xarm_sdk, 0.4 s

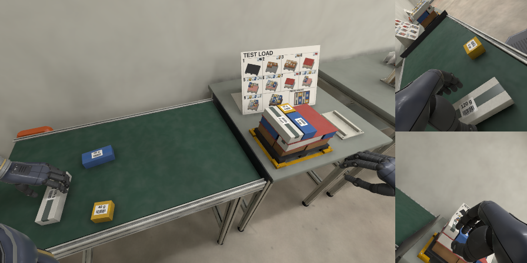R 424 -358 206, 56 44 -70, 55 43 71, 21, tips 15 28 124, 21 65 126, 4 64 125, -13 65 122, -27 67 110. L 326 531 59, 0 0 -100, -34 94 0, 76, tips 15 -1 124, 21 -92 126, 4 -92 125, -13 -93 122, -27 -93 108. Base. Camera 111 12 643, 68 8 -73, 12 -99 0
right.set_servo_cartesian([423.9, -357.9, 205.8, 134.8, 0.0, 128.2])
right.set_gripper_position(188)
right.move_thumb(15.3, 28.5, 124.3)
right.move_index(20.8, 65.2, 125.7)
right.move_middle(4.2, 64.3, 124.8)
right.move_ring(-12.9, 65.2, 121.7)
right.move_little(-27.3, 67.2, 109.6)
left.set_servo_cartesian([325.8, 531.2, 58.8, -179.9, -0.2, -160.2])
left.set_gripper_position(671)
left.move_thumb(14.9, -1.3, 124.2)
left.move_index(20.9, -91.9, 125.5)
left.move_middle(3.9, -92.2, 125.4)
left.move_ring(-12.9, -92.9, 121.5)
left.move_little(-27.0, -92.8, 107.9)
base.move(0.0, 0.0, 0.0)

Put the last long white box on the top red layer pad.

right.set_servo_cartesian([424.4, -358.9, 205.2, 134.7, -0.2, 128.2])
right.move_thumb(15.2, 28.6, 124.3)
right.move_index(20.7, 65.2, 125.7)
right.move_middle(4.2, 64.1, 124.8)
right.move_ring(-12.9, 65.3, 122.1)
right.move_little(-27.2, 67.3, 109.7)
left.set_servo_cartesian([325.0, 530.6, 33.0, -180.1, -0.1, -160.3])
left.move_thumb(15.0, -1.4, 124.3)
left.move_index(20.9, -92.0, 125.5)
left.move_middle(3.9, -92.6, 125.4)
left.move_ring(-12.9, -93.1, 121.5)
left.move_little(-27.3, -94.3, 107.7)
base.move(0.0, -0.1, 0.0)
